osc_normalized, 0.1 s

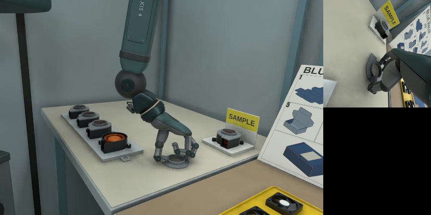R 178 -430 2, -19 -15 -97, 54 -84 2, 26, tips 16 19 106, 16 77 107, 6 43 70. Base. Camera -354 -562 286, 92 31 -24, 33 -94 5

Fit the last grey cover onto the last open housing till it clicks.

[0.000, 0.001, 0.048, 0.000, 0.000, 0.000, 0.77, 0.000, 0.000, 0.000, 0.000, 0.000, 0.000, 0.000, 0.000, -0.011, 0.000, 0.000, 0.000]
